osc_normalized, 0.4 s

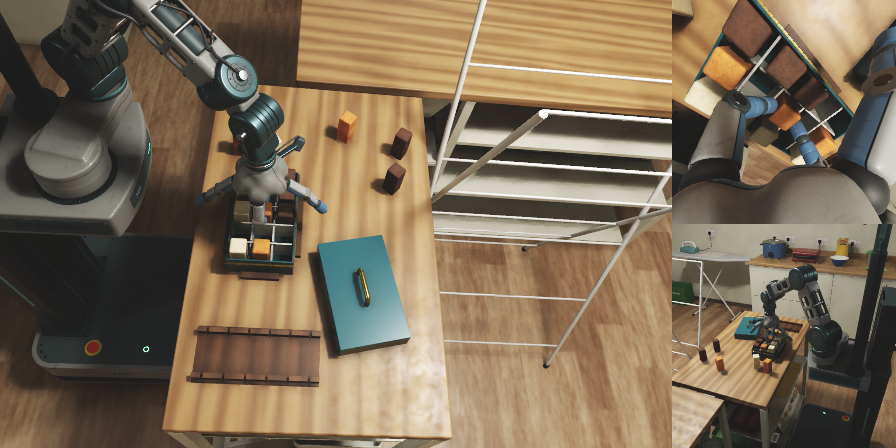R 431 -41 81, 2 -4 -100, -3 -100 4, 30, tips 0 -25 158, 122 0 139, 0 24 159, -125 0 137. Base. Camera 492 -594 1011, 9 49 -87, 100 0 10

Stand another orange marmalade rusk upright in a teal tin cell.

[0.000, 0.001, 0.019, 0.000, 0.000, 0.000, 0.57, 0.000, -0.040, 0.006, -0.028, 0.000, 0.028, 0.000, 0.037, 0.003, 0.000, 0.000, 0.000, 0.000, 0.000, 0.000]
